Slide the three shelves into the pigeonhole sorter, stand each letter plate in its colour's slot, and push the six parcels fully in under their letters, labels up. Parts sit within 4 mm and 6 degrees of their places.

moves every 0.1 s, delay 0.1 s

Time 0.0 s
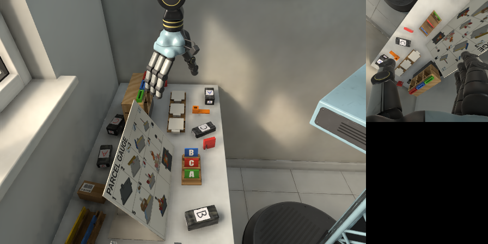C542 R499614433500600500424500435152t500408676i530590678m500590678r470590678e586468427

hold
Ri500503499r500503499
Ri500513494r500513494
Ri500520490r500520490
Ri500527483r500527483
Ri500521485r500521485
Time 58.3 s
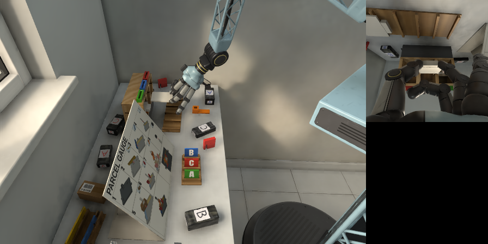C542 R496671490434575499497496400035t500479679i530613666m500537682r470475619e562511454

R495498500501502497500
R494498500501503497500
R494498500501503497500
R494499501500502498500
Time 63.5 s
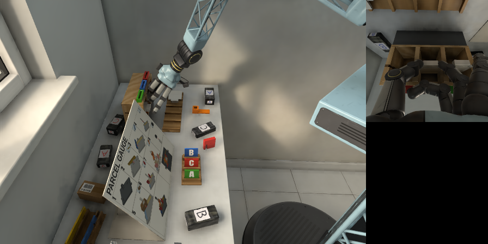C542 R471670492438578503493497400035t500479679i530613666m500538682r470475619e557516451

R499499500500500500500
hold
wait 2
Rt500484499i500490506m500510500
Rt500488497i500484509m500515500
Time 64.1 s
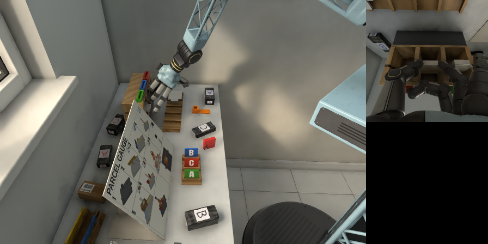C542 R471670492438578503492497400035t500479679i530613666m500538682r470475619e557516451

Rt500490496i500485509m500516500
Rt500484498i500487506m500517500
Rt500484500i500491504m500517500
Rt500489502
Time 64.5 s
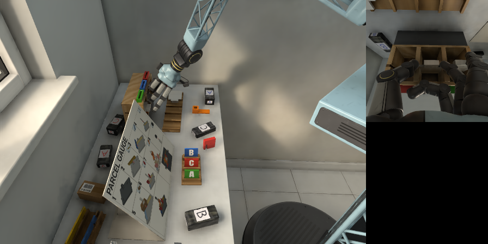C542 R471670492438578503492498400055t500466676i530596676m500544681r470475619e557516452

Rm500509501
Rm500496501
R499500499m500487501
Rm500481499
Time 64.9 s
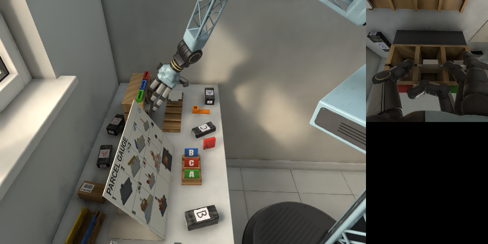C542 R471670492438578502493497400078t500455677i530591678m500556682r470475619e557516451

Rm500481499
Rm500481498
Rm500481498
R502500504m500481498
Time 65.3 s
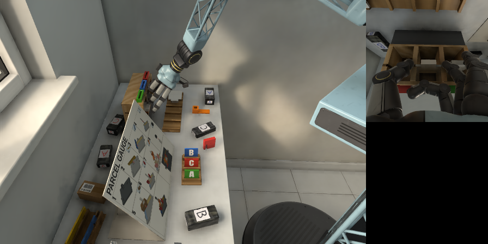C542 R470670490438578502493497400071t500455678i530591678m500549683r470475619e557516451

R506499504
R511499504
R517499504
R519499501t500502500m500495498
R517498500m500508498
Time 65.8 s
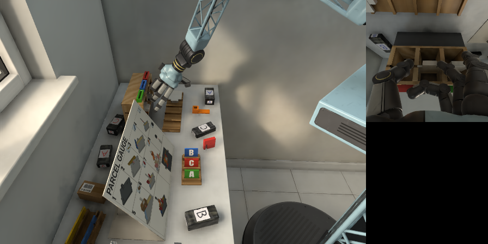C542 R474670491438578502493497400057t500455678i530591678m500534681r470475619e558514451

R514498498t500504499
R511499500t500504499m500511499
R507500500t500504499m500507499
R503500500t500503499
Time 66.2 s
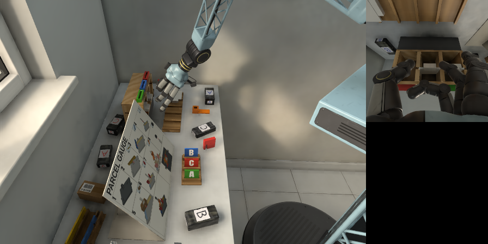C542 R480669491438578503492497400061t500458677i530591678m500542679r470475619e559512451

hold
hold
Rt500501500
Rm500490500
hold
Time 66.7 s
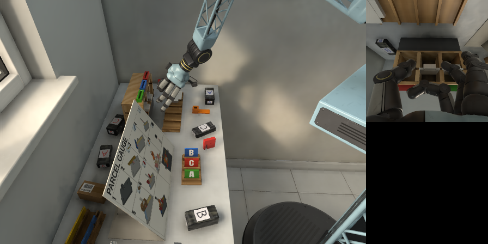C542 R481669491438578503493497400062t500461676i530591678m500546679r470475619e559512451

hold
hold
hold
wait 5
R502501502500502499500
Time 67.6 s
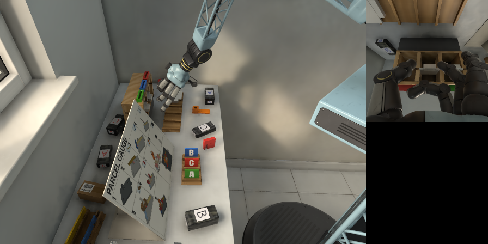C542 R481669491438578503493497400052t500461676i530591678m500537679r470475619e559512451

R505503504500506498500
R508504507499510497500
R511505509499512497500
R513504511499514496500
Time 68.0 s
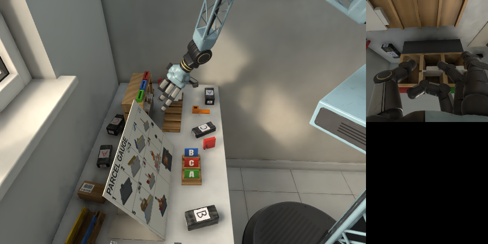C542 R483671493440580508483497401052t500461676i530591678m500537679r470475619e558512450

R513505510499514495500
R511504510499514495500
R511505511500514496500
R512505511500514496500
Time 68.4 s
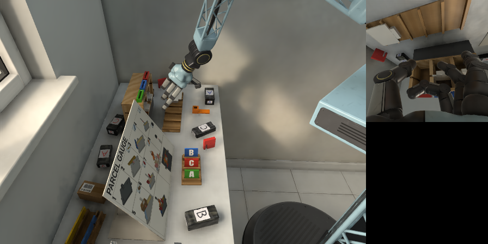C542 R488673498448583517464497407052t500461676i530591678m500537679r470475619e557511447

R512505510499514495500
R512505511499514495500
R511505512499514496500
R509506510499514496500
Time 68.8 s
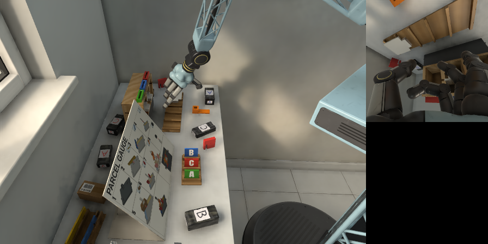C542 R493675503457587525447498415052t500461676i530591678m500537679r470475619e555511445

R507505509499514497500
R505506509498514498500
R502506508498514498500
R500506507498514498500
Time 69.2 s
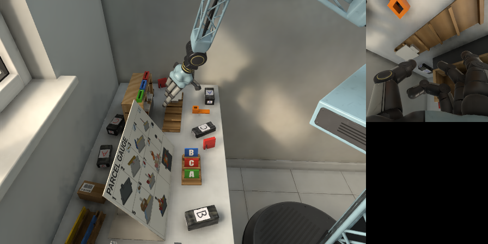C542 R496677506465589531431498427052t500461676i530591678m500537679r470475619e554513443

R500506507498514498500
R500506508498514499500
R500506508498514499500
R500506507498514499500
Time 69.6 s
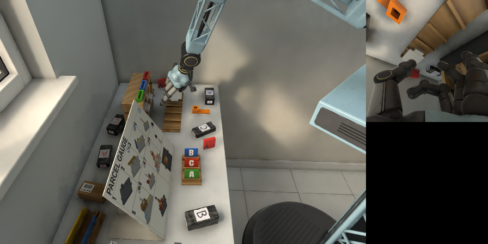C542 R496680510474590534418498442052t500461676i530591678m500537679r470475619e552516443

R500506506498514499500
R500506507498515499500
R500506508497515499500
R500506508497514498500
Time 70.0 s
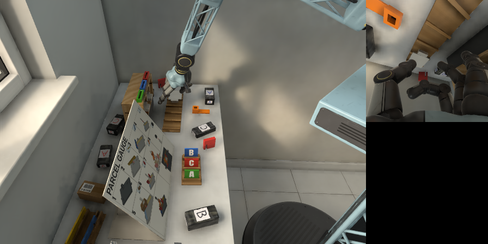C542 R496683512482592535408497460052t500461676i530591678m500537679r470475619e550520443

R501506508498514498500
R500506507498514499500
R499505507498514499500
R500506509498514499500
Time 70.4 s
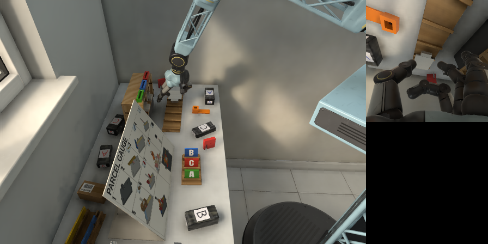C542 R496685515491593535402498480052t500461676i530591678m500537679r470475619e549525445

R501507508498514499500
R501507508498514499500
R500507508497513499500
R498512508498509499500
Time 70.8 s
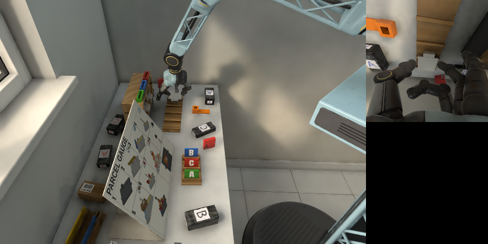C542 R496688519499594533400499499052t500461676i530591678m500537679r470475619e548530447

R495517506
R493523503500501500500
R492522503
R496519503
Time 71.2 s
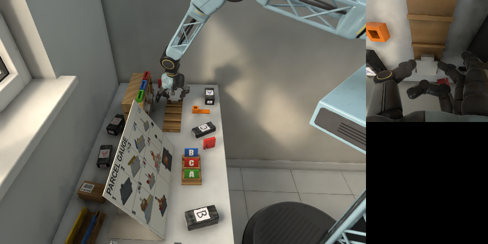C542 R494695521502595531400500505052t500461676i530591678m500537679r470475619e547539449

R499514502
R500507501
hold
hold
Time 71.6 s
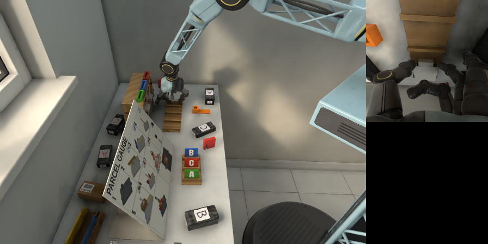C542 R494700522502595531400500505052t500461676i530591678m500537679r470475619e546545450

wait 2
R501501499
R501502499
R501503500
R501504501
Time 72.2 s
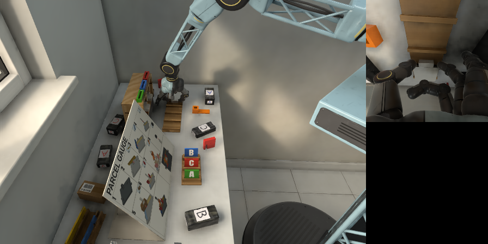C542 R494701521501595532400500505052t500461676i530591678m500537679r470475619e546545450

R501504500
R500503500
Rm500500499
hold
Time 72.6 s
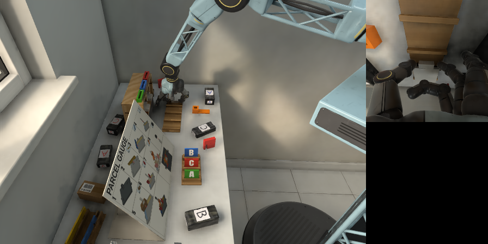C542 R494702522501595532400500505052t500461676i530591678m500536678r470475619e546546450

Rt500501499
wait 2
Rt500518500i500499500m500492503
Ri500498500m500483495
Rm500482495
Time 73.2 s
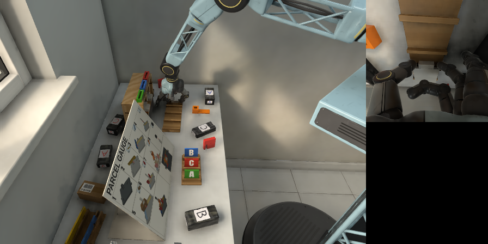C542 R494702522501595532400500505048t500464676i530591678m500535678r470475619e546546450

Rt500508500i500501500m500486496
hold
hold
Rm500486496
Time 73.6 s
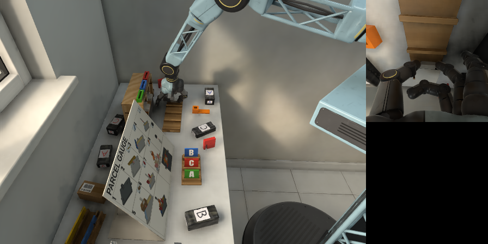C542 R494701521502595532400500505035t500472677i530591678m500531678r470475619e546546450

hold
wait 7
R501499500
R501494501
R500487501
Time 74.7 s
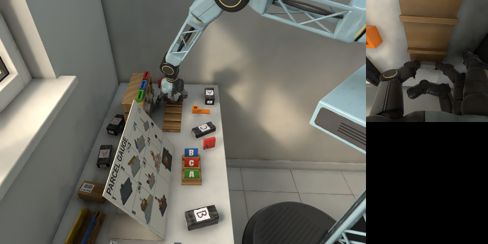C542 R494701521502595531400500505035t500472677i530591678m500531678r470475619e546546450

R500482501500499501500
R502481498500498500500
R505481495501497500500
R507483493501496500500
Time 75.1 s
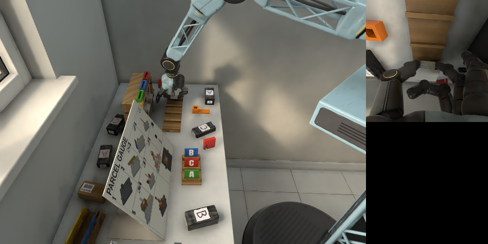C542 R495695521501595532400500503035t500472678i530591678m500530678r470475619e547540450

R508483492501494500500
R510485493501494499500
R509485494501494500500
R510485494501494500500
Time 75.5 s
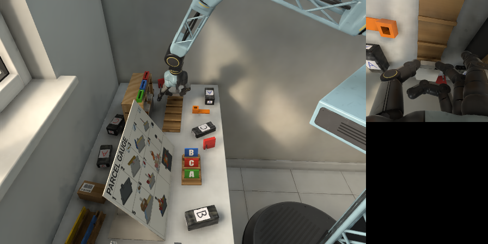C542 R498688518498594533400500496035t500472678i530591678m500530678r470475619e548531447

R510484494502493500500
R508487495501492500500
R505491495501491500500
R503494497500489500500
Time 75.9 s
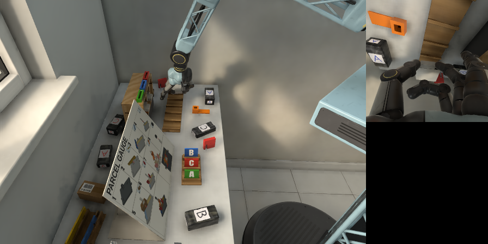C542 R501682516494594534401499485035t500472678i530591678m500530678r470475619e550523445

R502496497500488500500
R501496498500488500500
R501496498500488500500
R501495498501488500500
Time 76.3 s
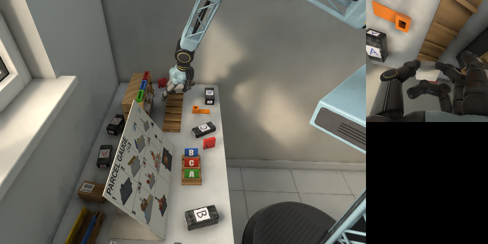C542 R502681515489594533405500469035t500472678i530591678m500530678r470475619e553519447

R501495499501488501500
R501496498500488501500
R501495499500488501500
R501495499500488500500
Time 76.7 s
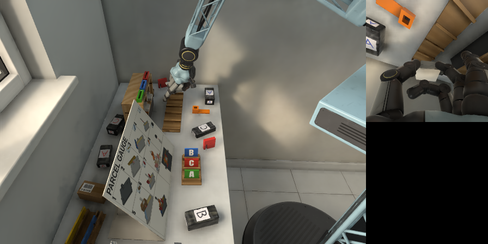C542 R502679514482593532412499453035t500472678i530591678m500530678r470475619e556516450

R501496498500488500500
R501497498500488500500
R502497498500488501500
R501495498500488501500
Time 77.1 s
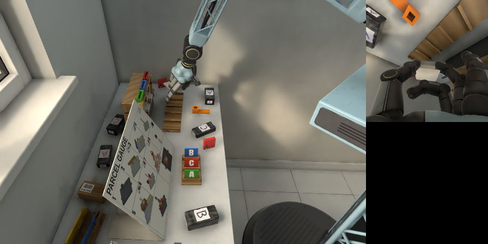C542 R502678513477593529421500439035t500472678i530591678m500530678r470475619e561513455

R501495498500488501500
R500495499500488501500
R501497499500487500500
R501497499500488500500
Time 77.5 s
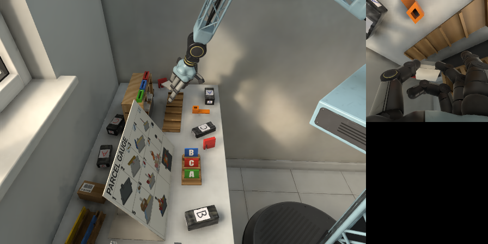C542 R502676512472593525432499426035t500472678i530591678m500530678r470475619e566511461

R501497498500488500500
R501496497500488501500
R501496498500488501500
R500497498500488501500
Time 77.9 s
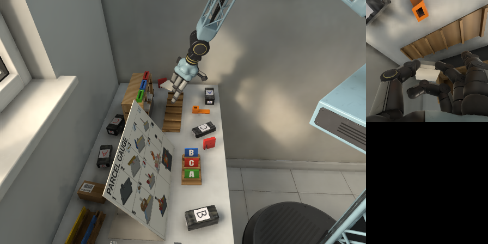C542 R502674511468593520446500416035t500472678i530591678m500530678r470475619e573510468

R498497498500488500500
R496497498500487500500
R494497498500487501500
R494498498499488501500
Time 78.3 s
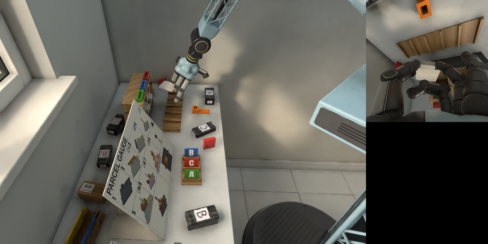C542 R501673510465593515462500408035t500472678i530591678m500530678r470475619e581511476

R494497498499488500500
R494496499499488500500
R494496499500488501500
R493497499500488501500
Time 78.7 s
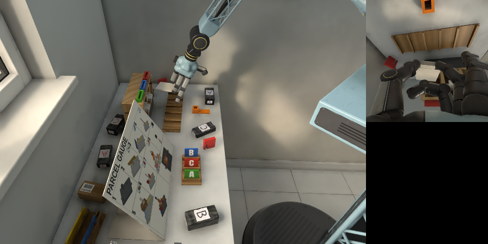C542 R498672510463593508478500402035t500472678i530591678m500530678r470475619e592516487

R493497497500488501500
R495497499499490500500
R497498500499493500500
R498499500
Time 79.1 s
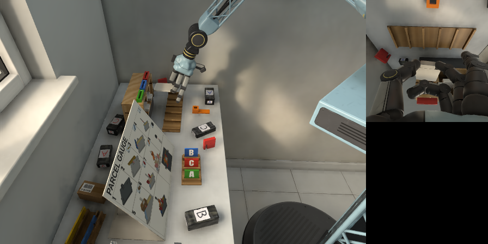C542 R496671509462593502493500400035t500472678i530591678m500530678r470475619e600522495

R499500499500498501500
hold
hold
hold
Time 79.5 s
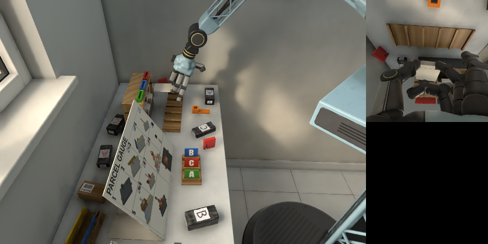C542 R496671509462592501496500400035t500472678i530591678m500530678r470475619e602524497

hold
hold
hold
R499499500501500500500
R498499500
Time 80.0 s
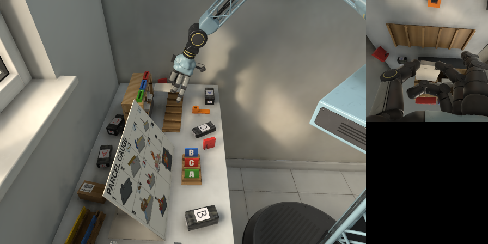C542 R496671509462592501496500400035t500472678i530591678m500530678r470475619e602524497

R496499499503500500500
R496500500504499500500
R495499499504499499500
R496499500504499499500
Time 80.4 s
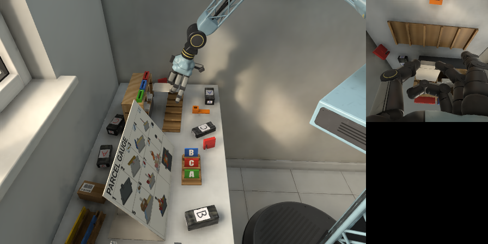C542 R494671509462592505496504400035t500472678i530591678m500530678r470475619e598522494

R496498500
R496499500
R497499500
R497499500
